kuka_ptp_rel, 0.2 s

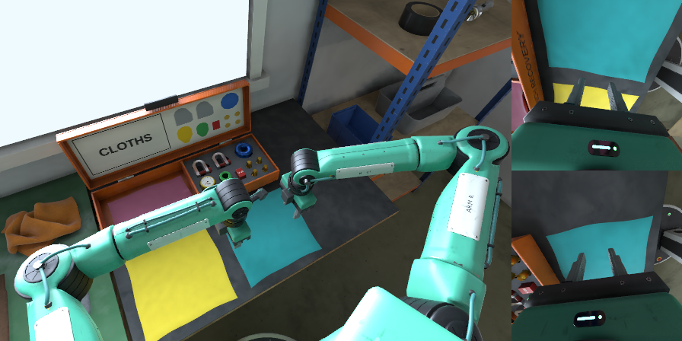R joints 111 58 -120 123 -88 74 -29, 475 -280 75, 0 0 -100, -100 -1 0, 44. L joints 82 9 -87 102 83 -94 3, 471 -77 76, 0 1 -100, -100 -1 0, 44. Torso joints 557. Base. Camera 167 63 842, 51 -32 -80, -47 -88 6

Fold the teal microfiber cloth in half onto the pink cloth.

R: PTP_REL {A1 -1.52, A2 1.43, A3 -0.90, A4 0.29, A5 -2.22, A6 -1.08, A7 -0.57}
L: PTP_REL {A1 -1.21, A2 -1.54, A3 -1.13, A4 -1.12, A5 -1.48, A6 0.96, A7 0.52}
